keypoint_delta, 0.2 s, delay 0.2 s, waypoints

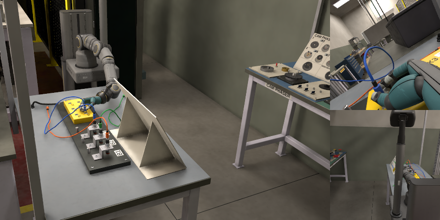R -354 751 1536, -6 20 -98, -100 0 6, 5, tips 18 31 104, 18 48 105, 3 48 105. Base. Camera 1702, 2 43 90, 100 -5 0

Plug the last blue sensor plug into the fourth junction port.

R502507499495502501504502501t496518492i499485493m501492497 B500500500
